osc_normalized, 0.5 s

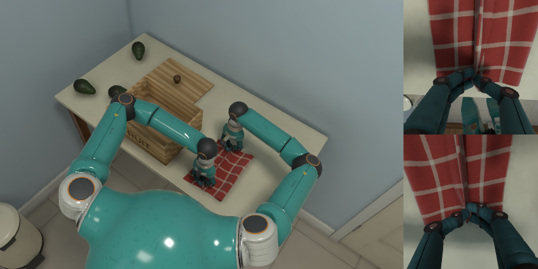R 522 -132 27, -1 0 -100, 41 91 0, 0, tips 0 -10 143, 12 0 146, -12 3 144. L 344 -55 29, 0 0 -100, -41 -91 0, 0, tips 0 12 144, 12 0 145, -12 -1 145. Base. Camera -208 -106 1135, 57 7 -82, 21 -98 6

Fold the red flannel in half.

[0.005, 0.009, -0.001, 0.000, 0.000, 0.000, 1.00, 0.000, 0.000, 0.000, 0.000, 0.000, 0.000, 0.000, 0.000, 0.000, 0.018, 0.039, -0.001, 0.000, 0.000, 0.000, 1.00, 0.000, 0.000, 0.000, 0.000, 0.000, 0.000, 0.000, 0.000, 0.000, 0.000, 0.000, 0.000]
